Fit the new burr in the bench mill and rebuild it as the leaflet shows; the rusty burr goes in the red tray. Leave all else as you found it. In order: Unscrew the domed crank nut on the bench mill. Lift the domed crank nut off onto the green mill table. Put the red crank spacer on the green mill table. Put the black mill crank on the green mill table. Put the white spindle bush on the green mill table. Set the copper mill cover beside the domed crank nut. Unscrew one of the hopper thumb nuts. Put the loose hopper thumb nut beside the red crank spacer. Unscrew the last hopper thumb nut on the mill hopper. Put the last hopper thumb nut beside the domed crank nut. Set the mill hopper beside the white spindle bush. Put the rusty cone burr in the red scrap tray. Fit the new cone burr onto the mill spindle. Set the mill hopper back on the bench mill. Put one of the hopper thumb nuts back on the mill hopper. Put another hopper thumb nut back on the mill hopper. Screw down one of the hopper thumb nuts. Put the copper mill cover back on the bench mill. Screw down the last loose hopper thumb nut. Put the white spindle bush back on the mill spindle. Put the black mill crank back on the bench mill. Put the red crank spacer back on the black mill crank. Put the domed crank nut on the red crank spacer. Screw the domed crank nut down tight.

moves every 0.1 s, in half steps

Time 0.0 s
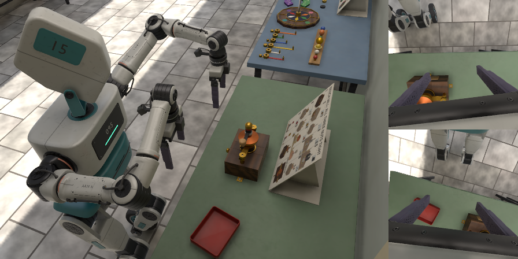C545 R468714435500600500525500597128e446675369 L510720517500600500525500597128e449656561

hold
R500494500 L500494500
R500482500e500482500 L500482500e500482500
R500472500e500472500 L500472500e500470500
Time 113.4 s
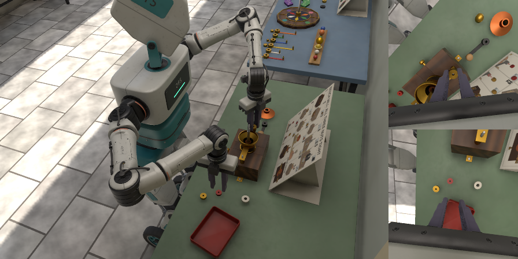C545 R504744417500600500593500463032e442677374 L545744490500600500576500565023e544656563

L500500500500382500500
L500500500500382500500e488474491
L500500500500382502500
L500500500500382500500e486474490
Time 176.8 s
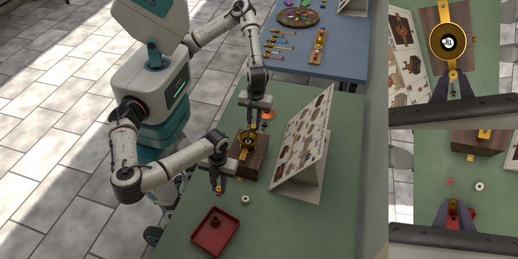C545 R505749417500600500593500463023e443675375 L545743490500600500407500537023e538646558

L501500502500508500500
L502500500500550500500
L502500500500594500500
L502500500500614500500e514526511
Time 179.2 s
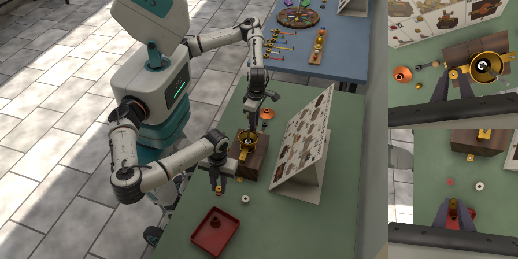C545 R504749417500600500593500463023e443675375 L545743490500600500441500419023e548669565

L500502502500610500515e502510500
L500502502500568500509
L500502502500524500500
hold
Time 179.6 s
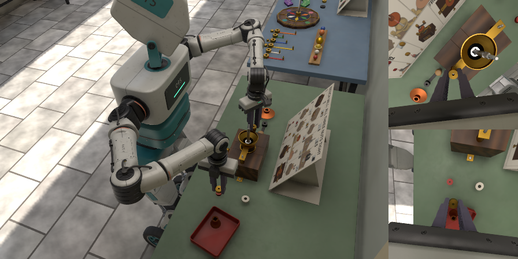C545 R505749417500600500593500463023e443675375 L545743490500600500413500450023e548671565

hold
hold
hold
hold
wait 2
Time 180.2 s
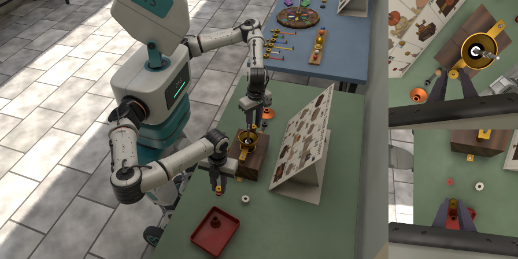C545 R505749417500600500593500463023e443675375 L545744490500600500414500450032e548671565

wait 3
R499502498
hold
R500500500
hold
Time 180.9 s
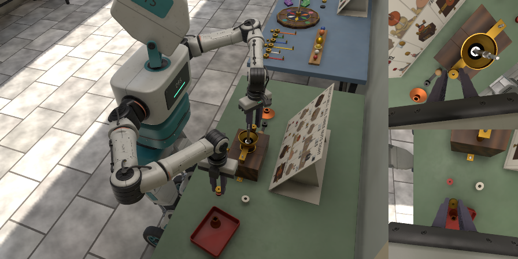C545 R504749417500600500593500463023e443675375 L545744490500600500414500450032e548671565

L500500500500492500500
L500500500500450500500
L500500500500406500500e499490498
L500500500500386500500
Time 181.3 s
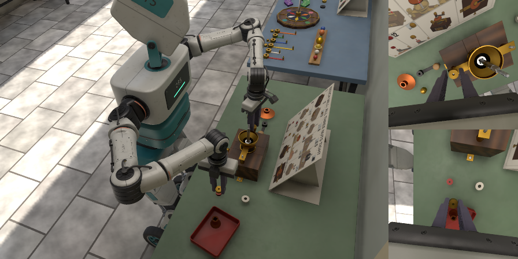C545 R505749417500600500593500463023e443675375 L545744490500600500446500416032e548670565

L500500500500382500500e497486497
L500500500500382500500
L500498500500382500500e497484497
L500500500500382500500
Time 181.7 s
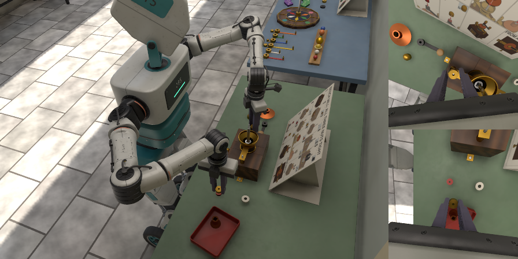C545 R505749417500600500593500463023e443675375 L545743490500600500533500405032e547667565

L500500500500382500500e497486497
L500500500500382500500
L500498500500384500500e495482497
L500500500500382500500
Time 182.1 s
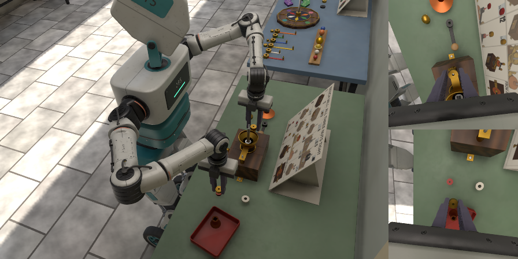C545 R504749417500600500593500463023e443675375 L545744490500600500594500466032e546664565

L500500500500382500500e495482495
L500500500500382500500
L500500500500382500500e493480494
L500500500500382502500
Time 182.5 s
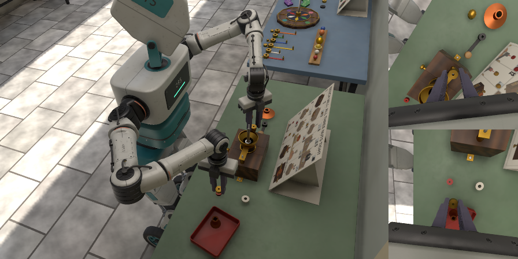C545 R504749417500600500593500463023e443675375 L545744490500600500585500553032e545660564

L500500500500382500500e493480494
L500500500500382500500
L500500500500384500500e489474493
L500500500500382500500
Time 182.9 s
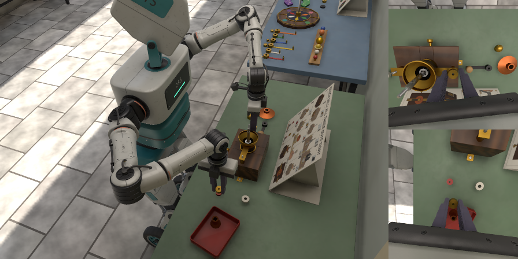C545 R504749417500600500593500463023e443675375 L545744490500600500512500599032e543655562

L500500500500382500500
L500500500500382500500e489476493
L500500500500382500500
L498500500500382500500e486472490
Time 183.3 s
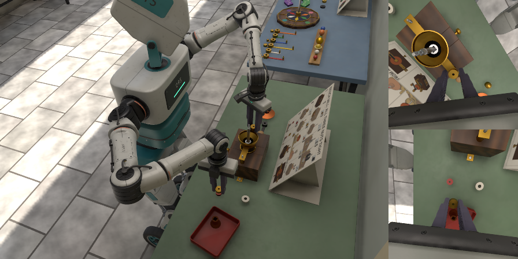C545 R504749417500600500593500463023e443675375 L545744490500600501430500571032e541650560

L500500500498392500481
L500498500498432500500
L500500500500476500500
hold
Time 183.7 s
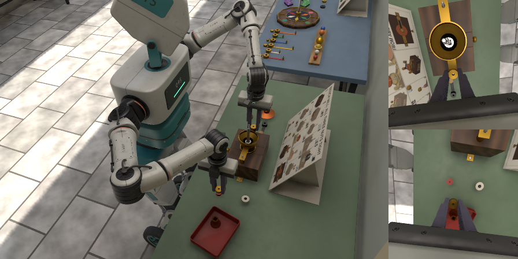C545 R504749417500600500593500463023e443675375 L545744490500600500407500537023e539647559

hold
hold
L500500500500508500500
L500500500500550500500e505510503
L500500500500594500500
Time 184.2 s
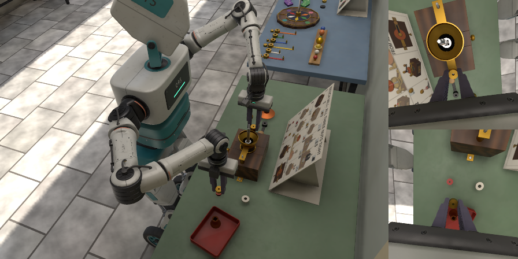C545 R504749417500600500593500463023e443675375 L545744490500600500414500551023e539648560

L500500500500614500500e514526510
L500500500500618500500
L500500500500618500500e510524509
L500500500500618500500
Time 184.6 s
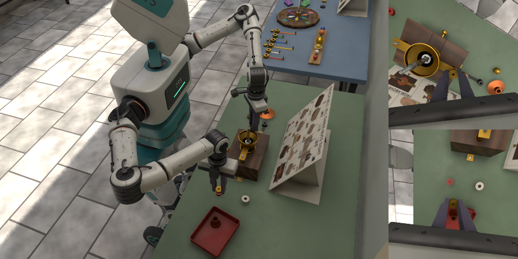C545 R504749417500600500593500463023e443675375 L545744490500600500485500599023e542653562

L500500500500618500500e509522506
L500500500500618500500
L500500500500618500500e509520506
L500500500500618500500
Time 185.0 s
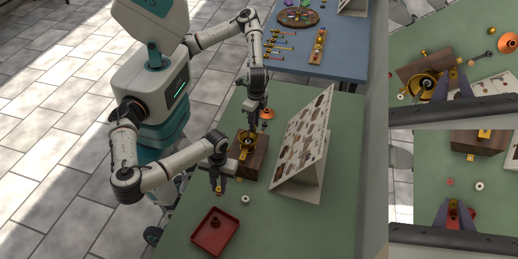C545 R505749417500600500593500463023e443675375 L545744490500600500568500573023e544658563

L500500500500618500500e507520506
L500500500500618500500
L500500500500618500500e505516503
L500500500500618500500
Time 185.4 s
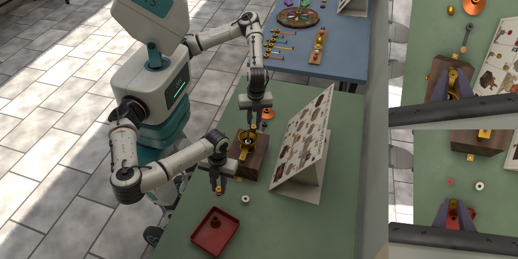C545 R504749417500600500593500463023e443675375 L545744490500600500600500493023e546663564

L500500500500618500500e503514503
L502500500500618500500
L502502500500618500500e503514503
L502502500500616500500
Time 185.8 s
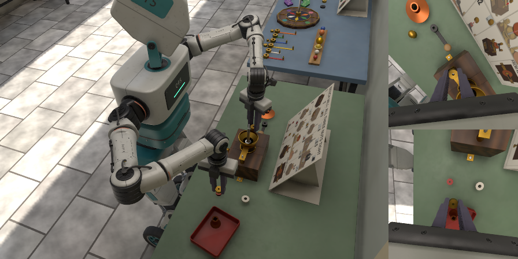C545 R504749417500600500593500463023e443675375 L545744490500600500556500417023e547666565

L502502500500616500500
L502502500500618500500e503512503
L502502500500618500500
L502502500500618500500
